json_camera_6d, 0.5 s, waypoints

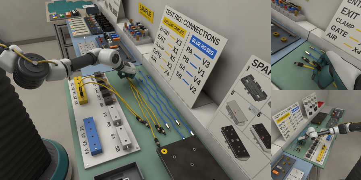R -52 -68 1022, -12 61 79, 87 -32 38, 0, tips 18 38 107, 19 52 108, 7 45 63, -10 43 56, -22 42 51. Base. Camera 1480, 0 -77 -64
{"arm": {"position": [-0.052, -0.068, 1.022], "rotation": [-0.481, -0.727, 0.490, 0.869, -0.321, 0.377], "gripper": 0.000, "thumb": [0.018, 0.038, 0.107], "index": [0.019, 0.052, 0.108], "middle": [0.007, 0.045, 0.063], "ring": [-0.010, 0.043, 0.056], "little": [-0.022, 0.042, 0.051]}, "base": [0.000, 0.000, 0.000]}

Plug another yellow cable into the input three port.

{"arm": {"position": [-0.052, -0.068, 1.022], "rotation": [-0.481, -0.727, 0.490, 0.869, -0.321, 0.377], "gripper": 0.000, "thumb": [0.019, 0.050, 0.100], "index": [0.021, 0.043, 0.102], "middle": [0.007, 0.044, 0.063], "ring": [-0.010, 0.043, 0.055], "little": [-0.021, 0.042, 0.050]}, "base": [0.000, 0.000, 0.000]}
